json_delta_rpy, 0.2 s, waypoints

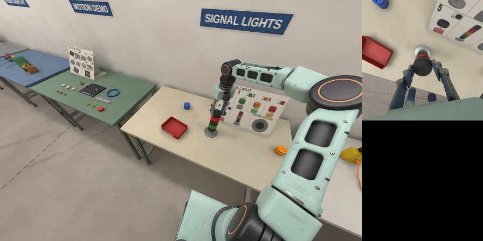R 577 157 223, 0 0 -100, 54 -84 0, 55. Base. Camera -8 164 762, 61 25 -76, 38 -93 0

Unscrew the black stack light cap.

{"arm": {"position": {"x": 0.0, "y": 0.2, "z": -0.1}, "rotation": {"roll": 0.0, "pitch": 0.0, "yaw": 0.9}, "grip": 0.33}, "base": {"forward": 0.0, "left": -0.1, "turn_left": 0.0}}
